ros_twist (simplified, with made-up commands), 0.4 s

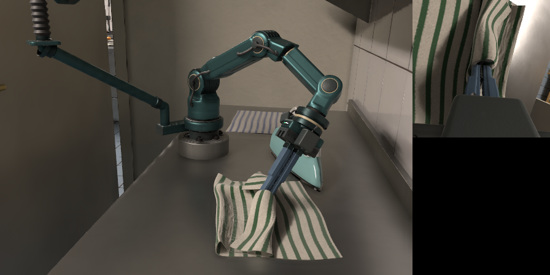R 374 -88 53, -3 -60 -80, -37 -74 57, 3. Camera 867 -557 379, -80 52 -31, 55 84 0

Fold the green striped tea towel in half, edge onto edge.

twist: {linear: {x: 0.000, y: 0.000, z: 0.000}, angular: {x: 0.00, y: 0.00, z: 0.00}}
gripper: {position: 0.000}
